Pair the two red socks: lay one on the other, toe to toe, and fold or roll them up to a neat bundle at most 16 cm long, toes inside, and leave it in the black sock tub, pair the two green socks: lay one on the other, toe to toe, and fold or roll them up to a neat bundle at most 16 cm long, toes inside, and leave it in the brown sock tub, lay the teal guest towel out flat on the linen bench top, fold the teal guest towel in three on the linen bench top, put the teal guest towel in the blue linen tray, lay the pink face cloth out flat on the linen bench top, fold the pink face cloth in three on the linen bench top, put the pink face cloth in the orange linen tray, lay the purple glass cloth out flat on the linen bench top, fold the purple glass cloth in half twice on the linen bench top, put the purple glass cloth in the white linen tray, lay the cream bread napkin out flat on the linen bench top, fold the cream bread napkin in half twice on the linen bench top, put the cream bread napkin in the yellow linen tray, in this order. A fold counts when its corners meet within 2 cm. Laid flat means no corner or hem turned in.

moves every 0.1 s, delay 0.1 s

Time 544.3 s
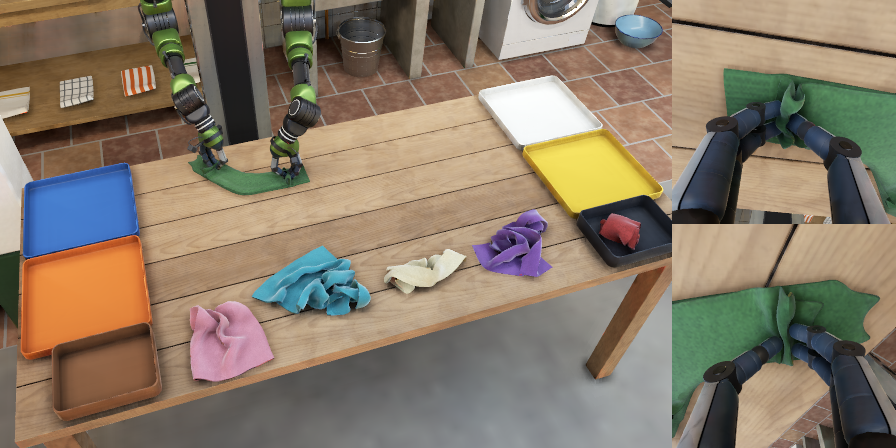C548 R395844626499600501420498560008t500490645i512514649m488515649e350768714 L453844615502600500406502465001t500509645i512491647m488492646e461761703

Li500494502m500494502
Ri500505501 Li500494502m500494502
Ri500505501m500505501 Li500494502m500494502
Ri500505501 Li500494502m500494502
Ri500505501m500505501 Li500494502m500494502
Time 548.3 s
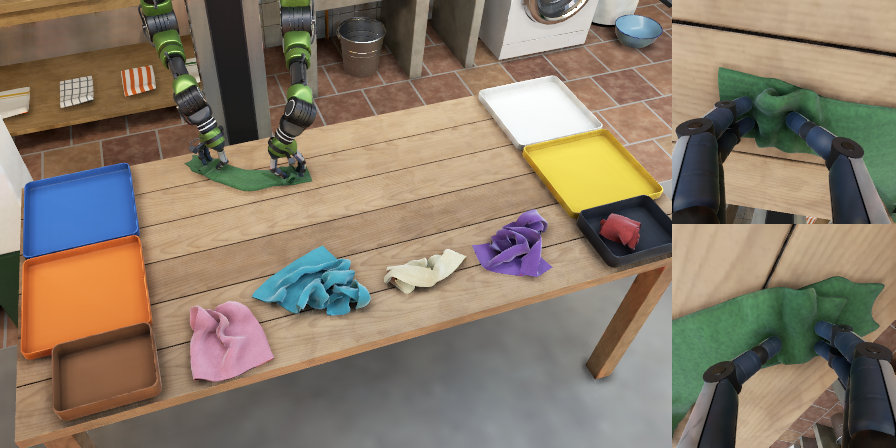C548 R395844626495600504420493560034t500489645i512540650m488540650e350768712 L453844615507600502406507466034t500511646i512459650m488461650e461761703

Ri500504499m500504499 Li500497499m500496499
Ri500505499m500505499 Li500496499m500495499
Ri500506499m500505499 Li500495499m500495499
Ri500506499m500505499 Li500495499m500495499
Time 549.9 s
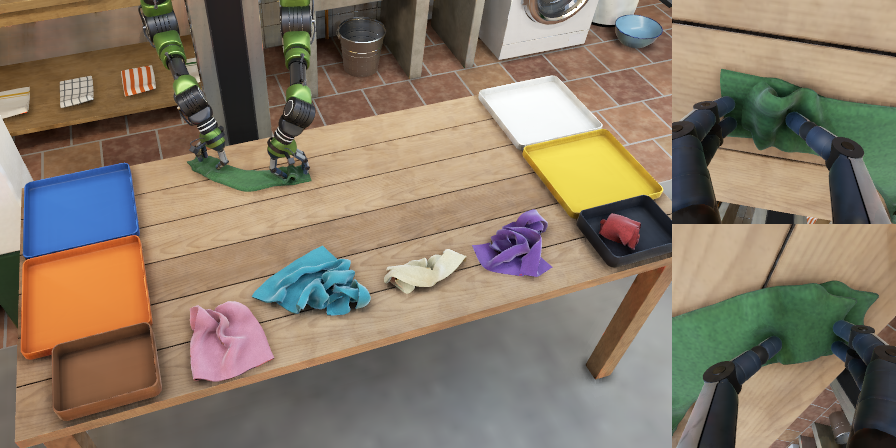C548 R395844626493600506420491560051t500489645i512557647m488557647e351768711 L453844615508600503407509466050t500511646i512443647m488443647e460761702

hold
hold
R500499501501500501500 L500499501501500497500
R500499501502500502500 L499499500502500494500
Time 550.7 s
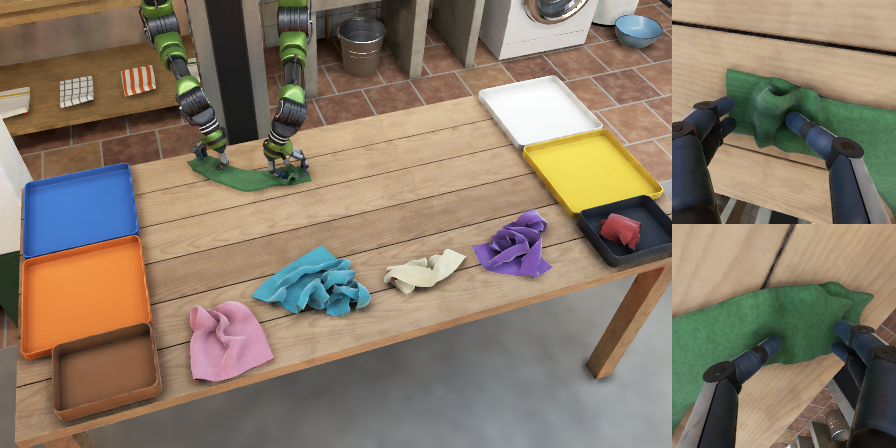C548 R395843626489599509421486560051t500489645i512557647m488557647e351768709 L453843615520598507408521466051t500511646i512443647m488443647e459760701

R501500500503500505500 L498499500505500486500
R501500501503500503500 L499499501504500489500
R500499501
R500499501501500501500
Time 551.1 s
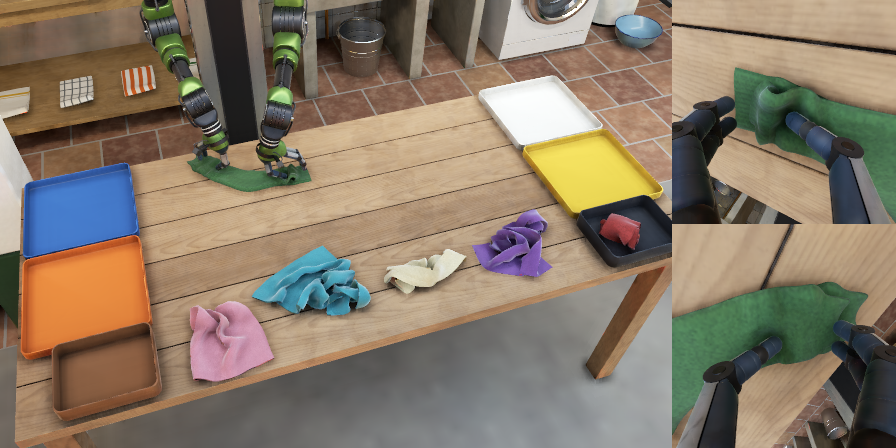C548 R395843626484598512422480559051t500489645i512557647m488557647e353768706 L452843615534593512412536468050t500511646i512443647m488443647e455758696

hold
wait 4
L500500501
hold
hold
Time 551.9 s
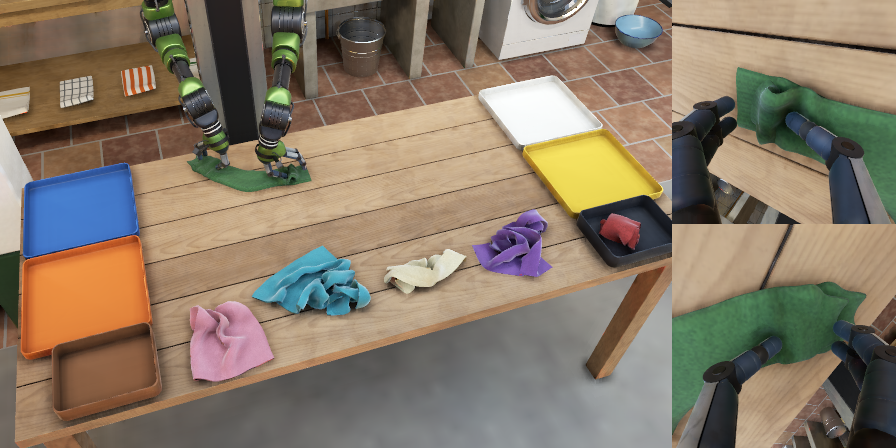C548 R395843626484598513422479559051t500489645i512557647m488557647e353768706 L453843615535593513413537468050t500510646i512443647m488443647e455758696

Li500517501m500518501
Li500519501m500519501
Li500517500m500517500
Li500510499m500509499
hold
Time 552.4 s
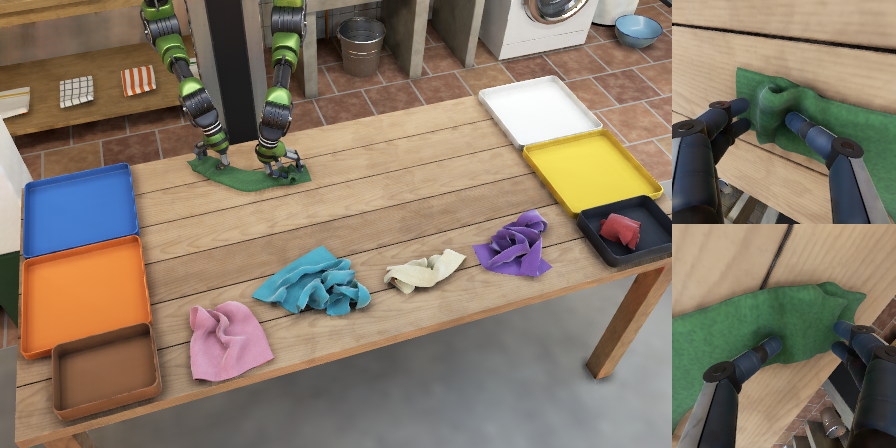C548 R395843626484598513422479559051t500489645i512557647m488557647e353768706 L452843615535593513413537468034t500510646i512459647m488460647e455758696

hold
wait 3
Rt500498500i500494500m500493500
hold
hold
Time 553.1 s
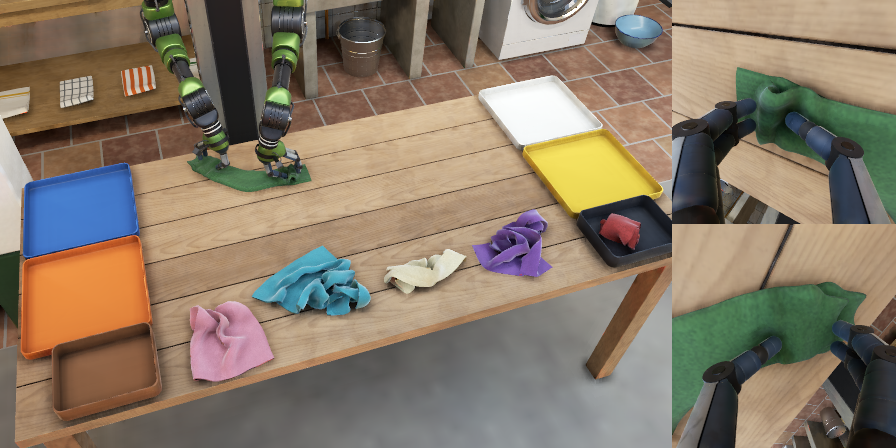C548 R395843626484598513422479559049t500489645i512555647m488554647e353768706 L452843615535593513413537468029t500510646i512464647m488464647e455758696

Rm500498500
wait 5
R499500501499500499500 L501500502499500503500
R499500501497500497500 L502500502497500508500
R499501502495500494500 L503501502495500513500
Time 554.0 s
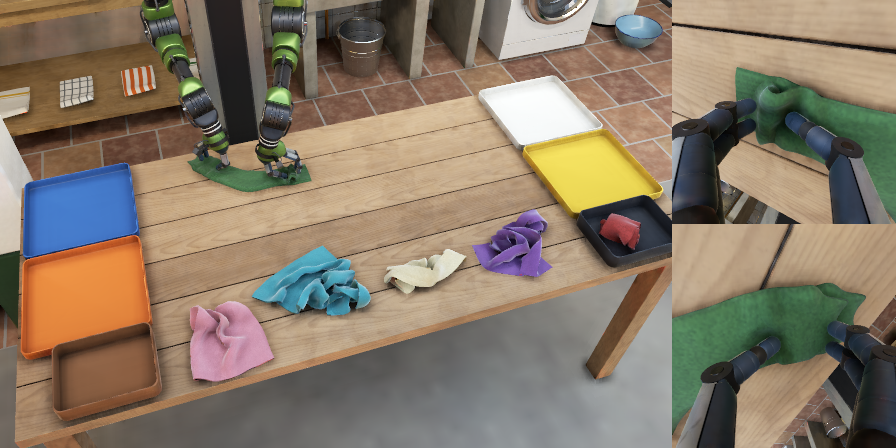C548 R395843626484598512422480559047t500488645i512552647m488551647e353768706 L453843615534593512412536468029t500510646i512464647m488464647e455758696

R499501502494500493500 L503501502494500517500
R499502503494500492500 L503502502493500519500
R499501502493500492500 L504502502493500520500
R499501502494500493500 L503501501494500517500
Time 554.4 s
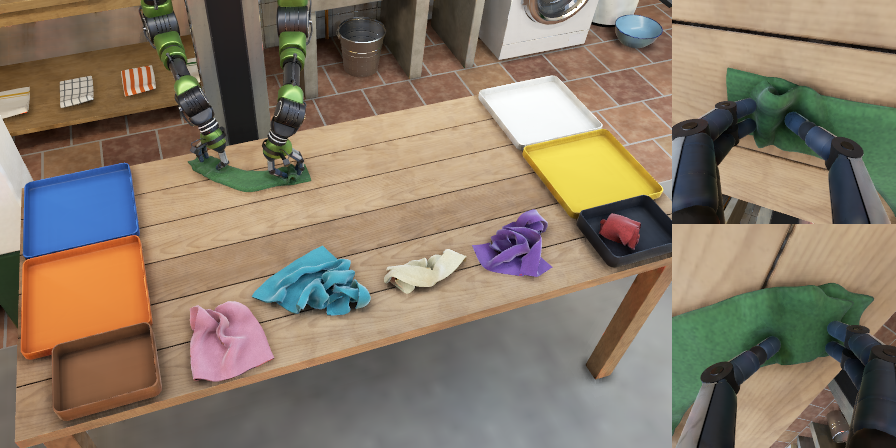C548 R395844627492599507420490560046t500488645i512552647m488551647e351768710 L453844616517598506408518466028t500509645i512464647m488464647e458760700

R499501501495500494500 L503501501495500513500
hold
L501500500498500504500
L500500500
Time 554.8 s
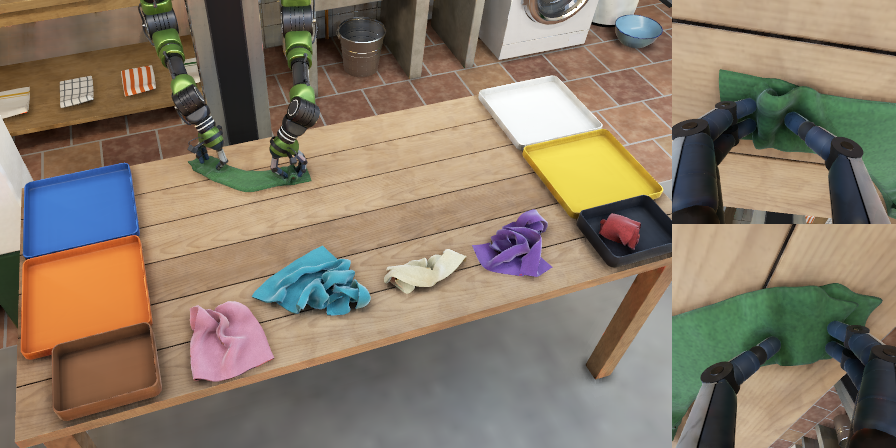C548 R394844627498600502420498560046t500488645i512552647m488551647e350768714 L453844616503600501406503466028t500509645i512464647m488464647e461761703

hold
hold
Li500490500m500489500
Li500481500m500481500
Li500482499
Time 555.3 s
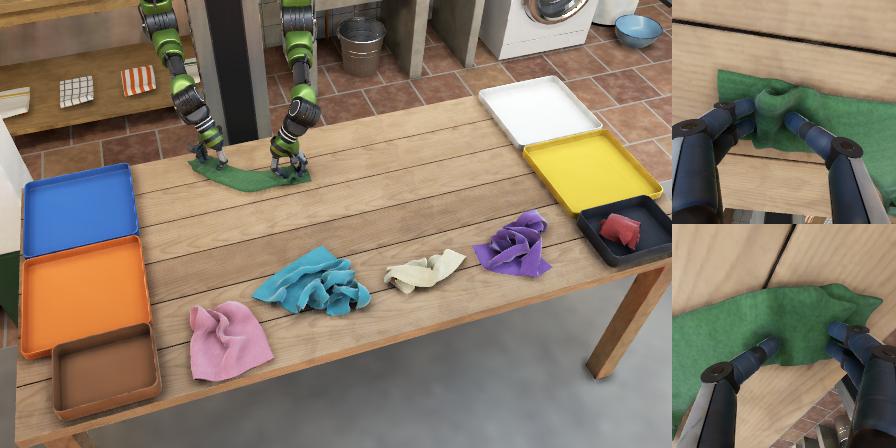C548 R394844627498600501420498560046t500488645i512552647m488551647e350768714 L453844616502600500406502466033t500509645i512460647m488459647e461761703

Li500486499m500486499
Li500490500m500490500
Lm500492500
Li500494500m500493500
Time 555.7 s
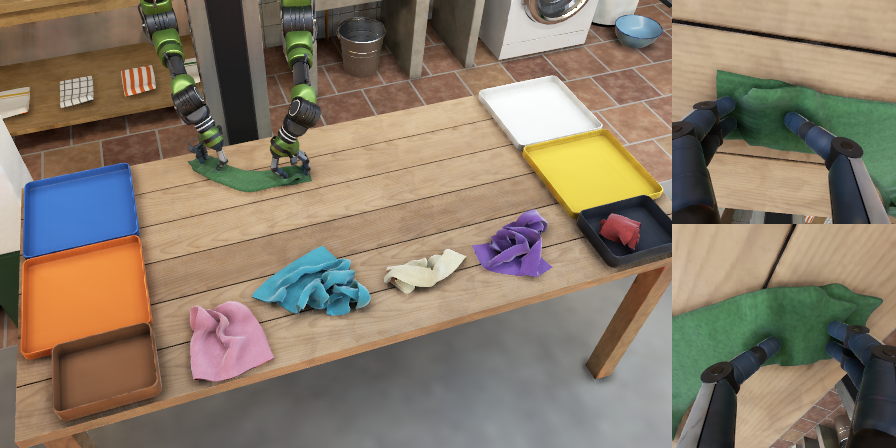C548 R394844627498600501420498560046t500488645i512552647m488551647e350768714 L453844616502600500406502466051t500509645i512442646m488441647e461761703

Li500495500
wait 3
Ri500509500m500509500
Ri500508500m500508500
Ri500508500m500508500
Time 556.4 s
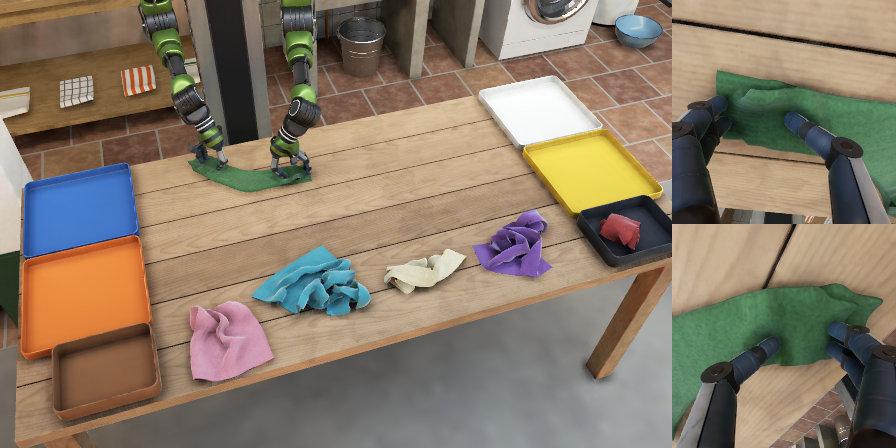C548 R394844627498600501420498560048t500488645i512553647m488552647e350768714 L453844616502600500406502466056t500509645i512436647m488437647e461761703

Ri500506500m500507500
Ri500506500m500506500
Ri500506500m500506500
Ri500506500m500506500
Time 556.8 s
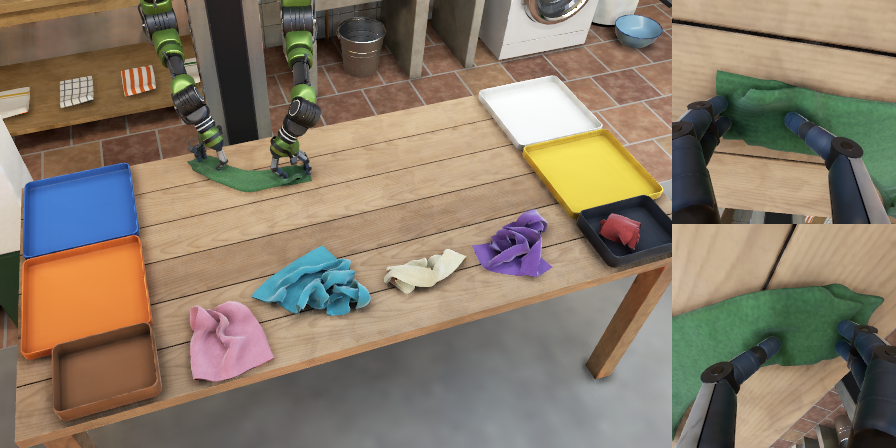C548 R394844627498600501420498560058t500488645i512563647m488563647e350768714 L453844616502600500406502466056t500509645i512436647m488437647e461761703

Ri500505500m500505500
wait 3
R500493501 L500494501
R499486501 L500487501
R497478503 L502478502
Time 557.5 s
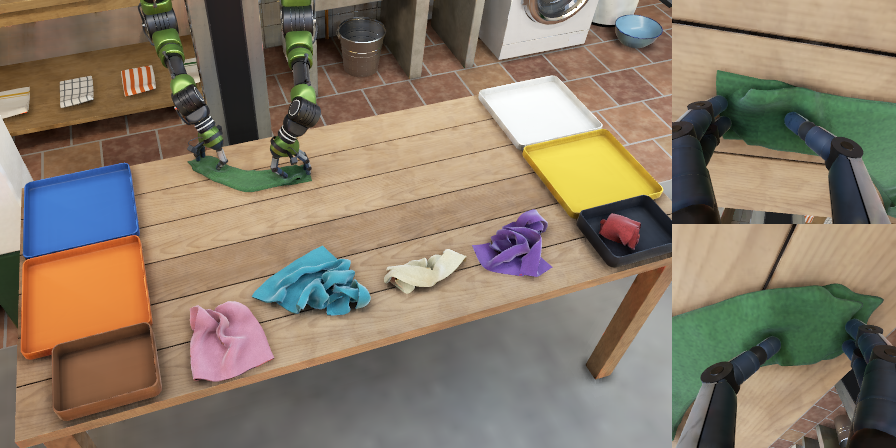C548 R394844627498600501420498560064t500488645i512569647m488569647e350768714 L453844616502600500406502466056t500510645i512436647m488437647e461761703

R494473506500500499500 L506472504500500501500
R487475512499500499500 L514472506
R481480516 L520477508500500502500
R480487516499500499500 L520484508
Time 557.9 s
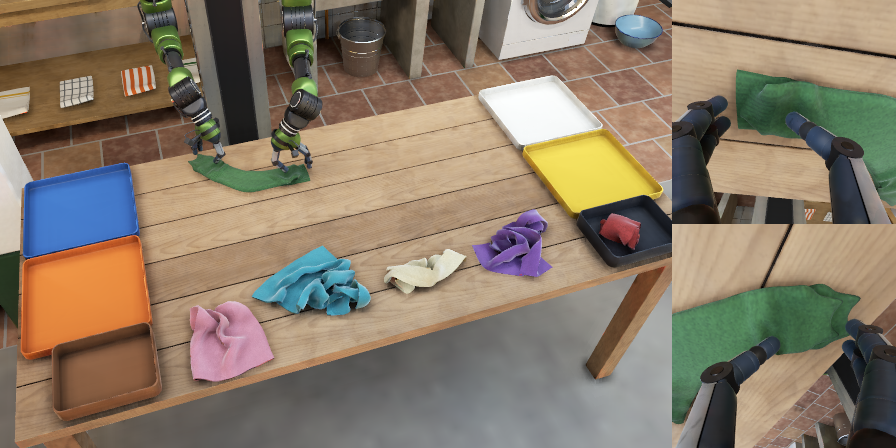C548 R393836628499600501420499560065t500488645i512569647m488569647e348767718 L455836616501600500406501466057t500510646i512436647m488436647e462762707

R483493513 L517491507
R489496509 L511495504
hold
R498499503
